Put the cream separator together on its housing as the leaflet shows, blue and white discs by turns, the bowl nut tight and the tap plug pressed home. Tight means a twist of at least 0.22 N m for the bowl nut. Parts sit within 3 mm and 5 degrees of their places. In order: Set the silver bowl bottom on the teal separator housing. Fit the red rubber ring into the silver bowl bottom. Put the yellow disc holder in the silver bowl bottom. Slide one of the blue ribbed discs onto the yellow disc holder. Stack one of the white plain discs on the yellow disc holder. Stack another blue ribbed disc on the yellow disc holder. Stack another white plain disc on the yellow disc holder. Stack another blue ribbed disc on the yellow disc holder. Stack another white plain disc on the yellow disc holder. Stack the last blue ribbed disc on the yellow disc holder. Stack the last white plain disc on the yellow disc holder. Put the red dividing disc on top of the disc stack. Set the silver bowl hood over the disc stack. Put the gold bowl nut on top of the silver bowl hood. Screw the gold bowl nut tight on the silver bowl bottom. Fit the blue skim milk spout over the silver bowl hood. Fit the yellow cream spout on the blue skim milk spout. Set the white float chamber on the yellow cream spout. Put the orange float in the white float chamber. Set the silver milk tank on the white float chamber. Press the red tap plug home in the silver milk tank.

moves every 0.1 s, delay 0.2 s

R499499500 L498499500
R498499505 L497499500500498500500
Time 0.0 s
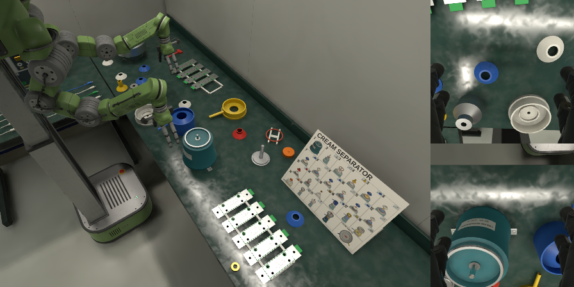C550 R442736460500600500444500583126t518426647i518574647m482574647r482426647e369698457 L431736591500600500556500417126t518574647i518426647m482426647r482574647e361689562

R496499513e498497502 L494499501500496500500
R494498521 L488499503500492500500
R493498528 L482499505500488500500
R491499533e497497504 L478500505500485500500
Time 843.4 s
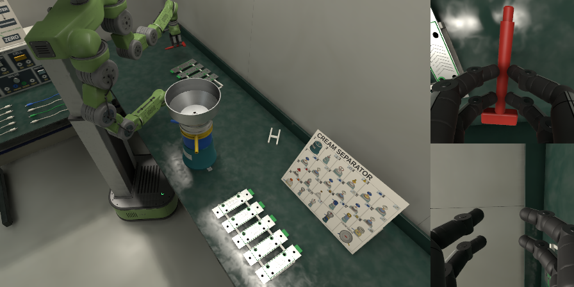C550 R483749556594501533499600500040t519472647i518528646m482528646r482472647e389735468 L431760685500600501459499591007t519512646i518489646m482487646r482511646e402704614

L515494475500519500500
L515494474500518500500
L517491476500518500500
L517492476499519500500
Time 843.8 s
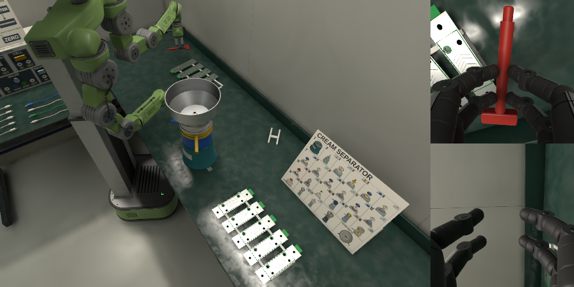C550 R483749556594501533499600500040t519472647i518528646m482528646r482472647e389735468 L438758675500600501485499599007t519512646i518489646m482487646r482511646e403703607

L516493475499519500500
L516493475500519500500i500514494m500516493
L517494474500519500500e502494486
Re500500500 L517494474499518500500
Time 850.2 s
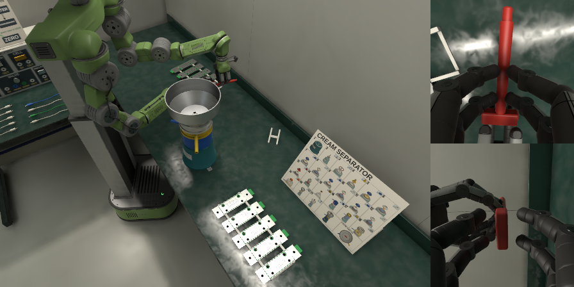C550 R495749559594501535499600500034t519475646i518525647m482524647r482476647e393736474 L508746565504600502538500407005t519511645i518490646m482488646r482511646e430696565

hold
hold
R498499500
R498498501
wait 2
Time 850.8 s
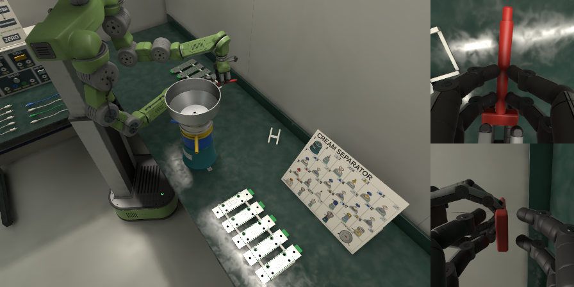C550 R496749559594501535499600500034t519475646i518525647m482524647r482476647e393736475 L508746565504600502538500407005t519511645i518490646m482488646r482511646e430696565

hold
Rt500504501i500495500m500494500r500506500
hold
Rt500505500i500495500m500494500r500506500
Rt500506500i500495500m500494500r500506500
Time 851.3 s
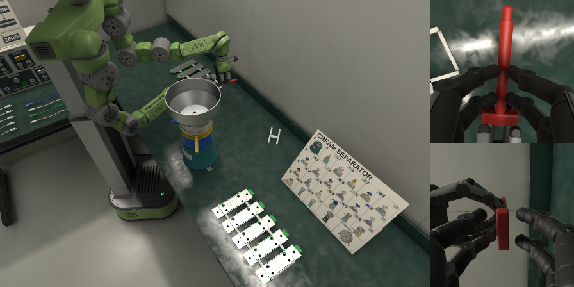C550 R495749560594501535499600500030t519477647i518522647m482522647r482478647e393736475 L508746565504600502538500407005t519511645i518490646m482488646r482511646e430696565

Rt500506500i500495500m500494500r500506500
Rt500506500i500495500m500494500r500506500
Rt500506500i500494500m500494500r500506500
Rt500506500i500494500m500499500r500506500
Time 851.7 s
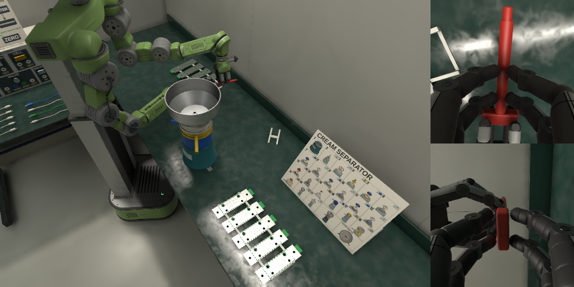C550 R495749560594501535499600500017t519484647i518517647m482515647r482485647e393736475 L508746565504600502538500407005t519511645i518490646m482488646r482511646e430696565

Rt500502499i500498499m500496498r500503498
Rt500507496i500489495m500487494r500512494
Rt500513493i500480490m500477489r500520490
Rt500517492i500475487m500472486r500525487
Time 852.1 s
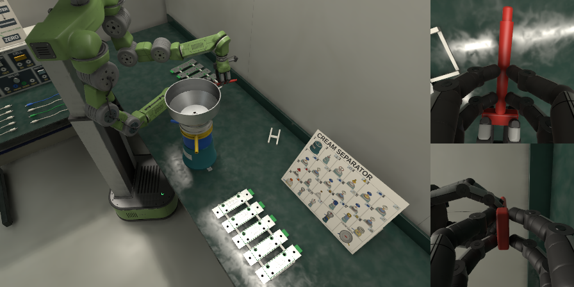C550 R495749560594501535499600500011t519487647i518514647m482514647r482487647e393736475 L508746565504600502538500407005t519511645i518490646m482488645r482511646e430696565

Rm500473487
Ri500476488m500474487
Rr500525487
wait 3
Lt500496498i500507497m500508497r500491497
Lt500501500i500501500m500501500r500499500
Li500499500m500499500r500501500
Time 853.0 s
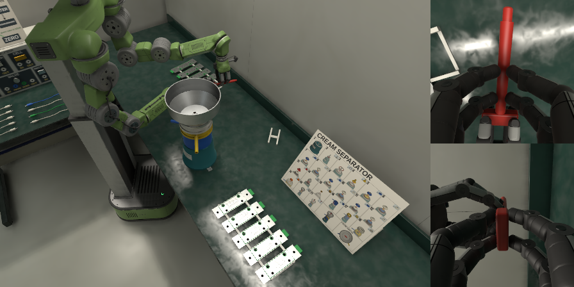C550 R495749560594501535499600500008t519488646i518513646m482512647r482488646e393736475 L508746565504600502538500407005t519511645i518490646m482488645r482511646e430696565

Lt500501500i500498500m500499500r500501500
Lt500502500i500498500m500498500r500502500
Lt500503500i500497500m500497500r500502500
Lt500509500i500489500m500491500r500510499
Lt500514501i500484500m500486500r500515499
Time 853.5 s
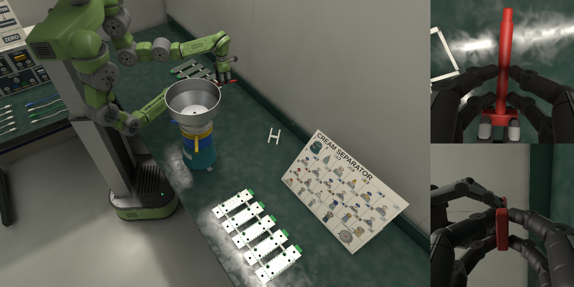C550 R495749560594501535499600500008t519488646i518513646m482512646r482488646e393736475 L508746565504600502538500407010t519514646i518488646m482485646r482514647e430696565

Lt500513501i500485500r500514500
Lm500492500
hold
hold
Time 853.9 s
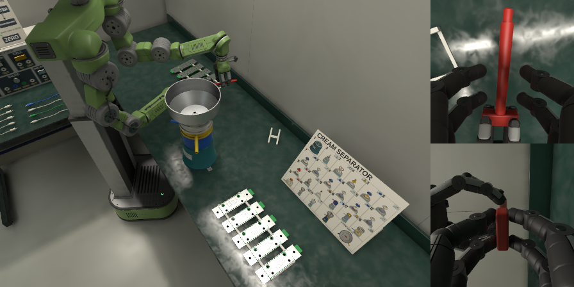C550 R495749560594501535499600500008t519488646i518513646m482512646r482488646e393736475 L508746565504600502538500407040t519528646i518473647m482473646r482528646e430696565

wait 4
L498493499
L498487499
L498483499
L498484499
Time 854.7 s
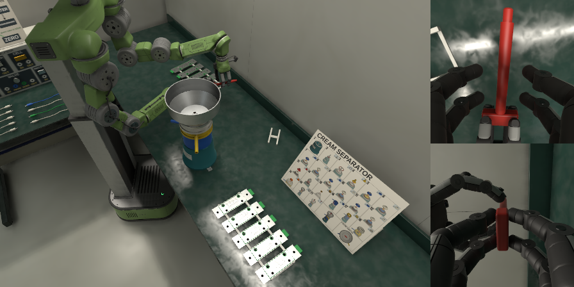C550 R495749560594501535499600500008t519488646i518513646m482512646r482488646e393736475 L508745565504600502538500407044t519530647i518470647m482470646r482530647e430695565

L498484500
L498485502
L494487507500497500500
L490489512501494499500
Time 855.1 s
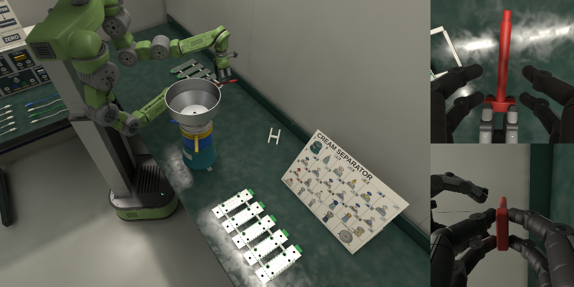C550 R495749560594501535499600500008t519488646i518513646m482512646r482488646e393736475 L508739564504600502538500407044t519530647i518470646m482470646r482530647e430692565

L483493520502491499500e487508506
Re501497501 L478496525502490498500e483515508
L475498528502489498500e481518508
L475498528502489499500e482516508
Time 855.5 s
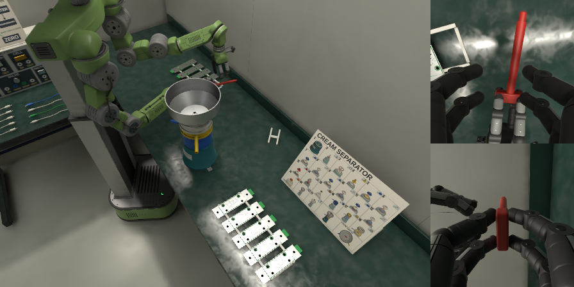C550 R495749560594501535499600500008t519488646i518513646m482512646r482488646e393736475 L504735570506600504544501410044t519530647i518470646m482470646r482530647e426692566

Re500499500 L475501527502489499500e484517507
L476499526502489499500e484514506
R499499499 L475498527502489499500
L475498527502488499500e484510506
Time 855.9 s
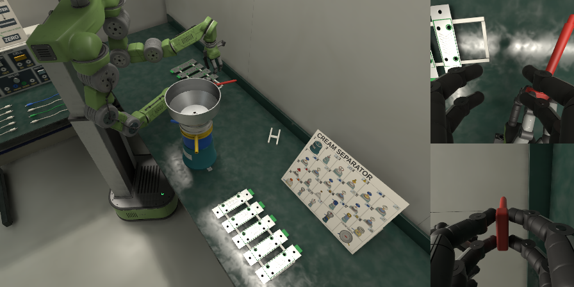C550 R495749560594501535499600500008t519488646i518513646m482512646r482488646e393736475 L494734581508599507558501418044t519530647i518470646m482470646r482530647e418699570

Re500498501 L475497528502488499500
L474500528502489499500
L475499528502489499500
L476500527502488499500e487509504
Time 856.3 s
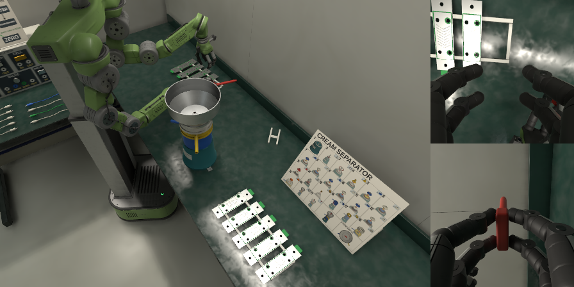C550 R495749560594501535499600500008t519488646i518513646m482512646r482488646e393736475 L484734593509599510570501429044t519530647i518470646m482470646r482530647e410704572

Re500500501 L477498527502488498500
L477498527502489499500
L477497527502489499500
L477498526502489499500
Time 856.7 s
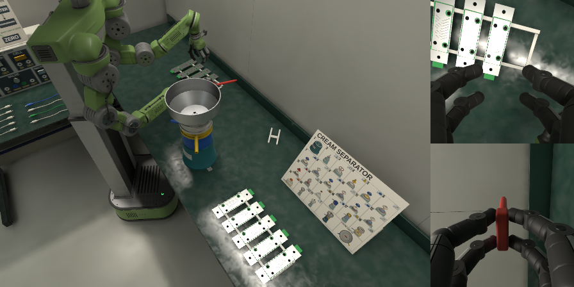C550 R495749560594501535499600500008t519488646i518513646m482512646r482488646e393736475 L475733604510598514581500442044t519530647i518470646m482470646r482530647e404707573

L481498521502491499500
L487499514502494499500
L493499507501497500500
hold
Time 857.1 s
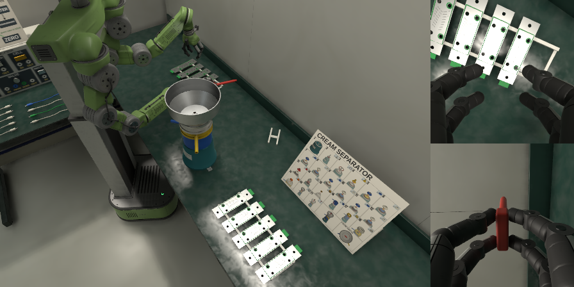C550 R495749560594501535499600500008t519488646i518513646m482512646r482488646e393735475 L466732615510598518589499454044t519530647i518470646m482470646r482530647e399708574

hold
hold
hold
hold
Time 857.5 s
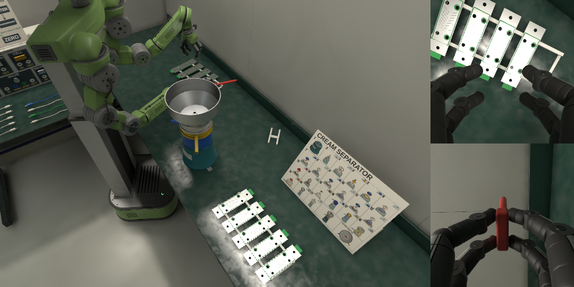C550 R495749560594501535499600500008t519488646i518513646m482512646r482488646e393735475 L464732617509598519590500457044t519530647i518470646m482470646r482530647e399708574

R499496499e500496500 L499496499e500498500
R499489499e500490500 L499489499e500491500
R499482499e500483500 L499482499e500483500
R499476499e500479500 L499476499e500477500
R499471499e500476500 L499471499e502475501
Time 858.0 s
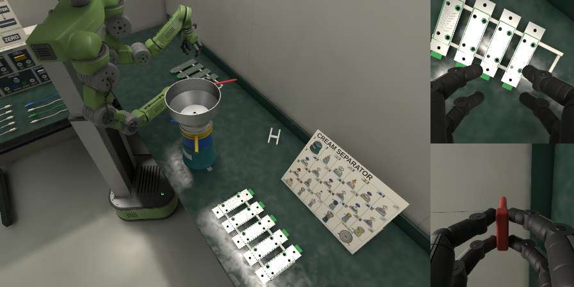C550 R495747560594501535499600500008t519488646i518513646m482512646r482488646e393733475 L464731617509598519590500456044t519530647i518470646m482470646r482530647e399706574

R499471499e500476500 L499471499e502476501
R499475499e500476500 L499475499e501477500
R499477499e500477500 L499477499e500477500
R499477499e500477501 L499477499e499477500
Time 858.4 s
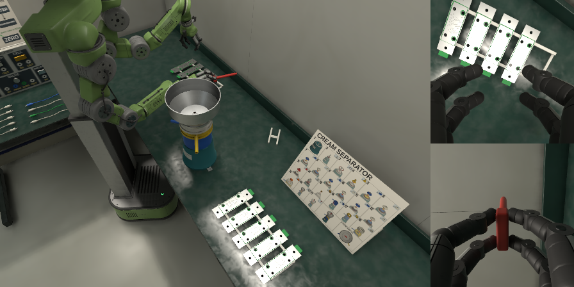C550 R495736560594501535499600500008t519488646i518513646m482512646r482488646e393724475 L464720617509598519590500456044t519530647i518470646m482470646r482530647e399696574

R499477499e500477501 L499477499e500477500
R499476499e500477501 L499476499e500477500
R499476500e500477501 L499476499e500477500
R499477499e500477501 L499477499e500478500
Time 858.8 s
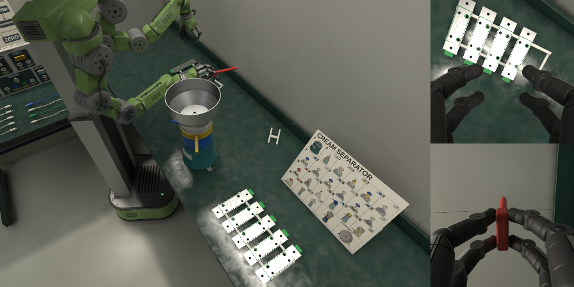C550 R495727560594501535499600500008t519488646i518513646m482512646r482488646e393714475 L464710617509598519590500457044t519530647i518470646m482470646r482530647e399686574

R499480499e500478501 L498480499e499479499
R499486499e501482501 L499486499e498484499
L499493499
hold
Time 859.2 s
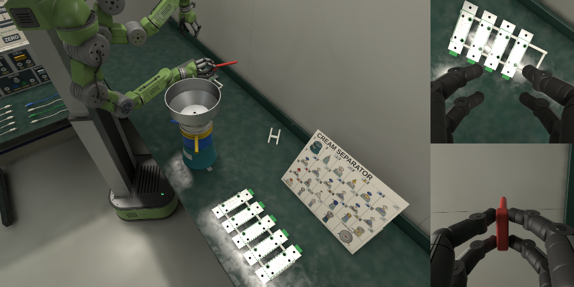C550 R495717560594501535499600500008t519488646i518513646m482512646r482488646e393705475 L464701617509598519590500456044t519530647i518470646m482470646r482530647e399677574

R499499499
hold
hold
hold
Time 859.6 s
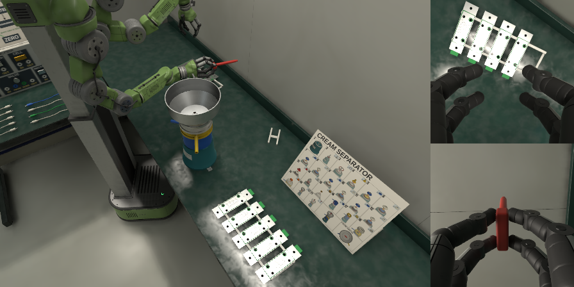C550 R495716560594501535499600500008t519488646i518513646m482512646r482488646e394702475 L464700617509598519590500456044t519530647i518470646m482470646r482530647e399675574

B495496500
B487489500
Rm500475488 B476480500
B468473500
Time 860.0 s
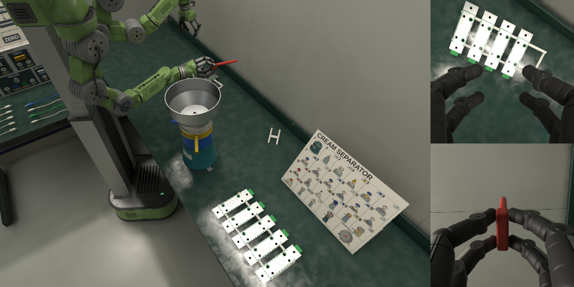C550 R495716559594501535499600500008t519488646i518513646m482512646r482488646e393702475 L464700617509598518590500456044t519530647i518470646m482470646r482530647e398675574

B460466500
B454461501
B450458501
B448457500
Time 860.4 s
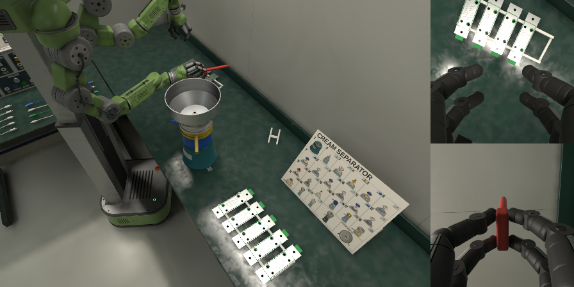C550 R481716546594501535499600500008t519488646i518513646m482512647r482488646e381702463 L450700603509598519590500456044t519530647i518470646m482470646r482530647e386675562

B449457500
B452459500
B456463501
B462468500
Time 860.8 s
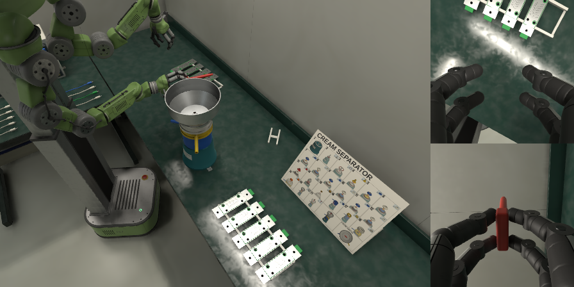C550 R460716527594501535499600500008t519488646i518513646m482512647r482488646e361702445 L429700585509598519590500457044t519530647i518470646m482470646r482530647e366675544

B470475500
L501501502 B479483500
B489491500
hold
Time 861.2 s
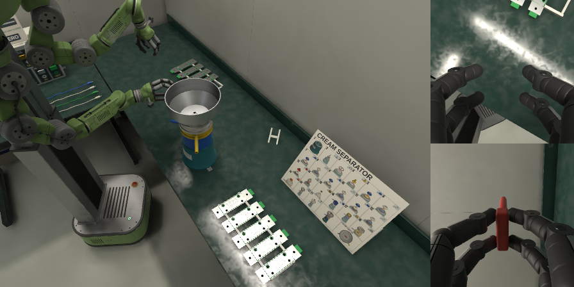C550 R445715513594500535499600501008t519488646i518513646m482512647r482488646e346702431 L414699571510598519590500457044t519530647i518470646m482470646r482530647e351675530

hold
hold
hold
hold
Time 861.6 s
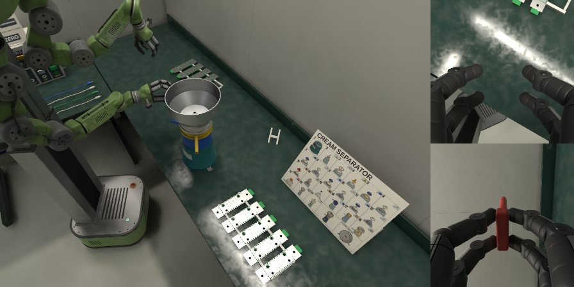C550 R445716513594501535499600500008t519488646i518513646m482512647r482488646e343702428 L414700571509598519590500457044t519530647i518470646m482470646r482530647e348675527

hold
hold
hold
hold
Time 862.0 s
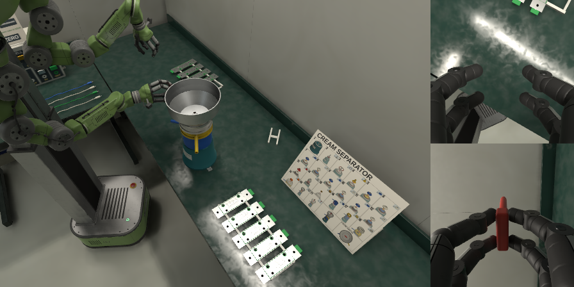C550 R445716513594501535499600500008t519488646i518513646m482512647r482488646e343702428 L414700570509598519590500457044t519530647i518470646m482470646r482530647e348675527

R501491499499500501500
R501480497499500503500
R502470496499499504500
R503467495498499504500
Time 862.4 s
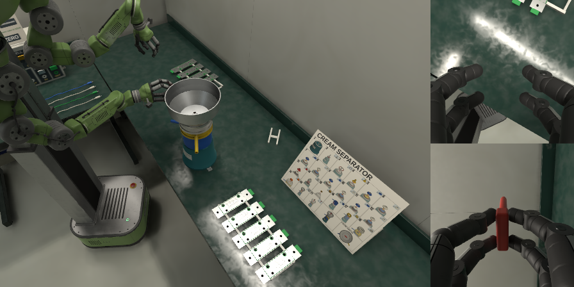C550 R445714513594502535498600499008t519488646i518513646m482512647r482488646e343702428 L414700571509598519590500457044t519530647i518470646m482470646r482530647e348675527

R504466495498499504500
R505466495498500505500
R506466495498500505500
R505465496498499505500
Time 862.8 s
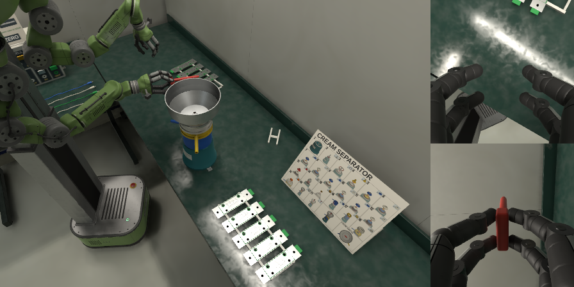C550 R447701511593509536492600497008t519488646i518513646m482512647r482488646e343696427 L414700570509598519590500457044t519530647i518470646m482470646r482530647e348675527

R504466496498499505500
R504466495498499505500
R504467493498500505500
R505467491498500505500e505488504
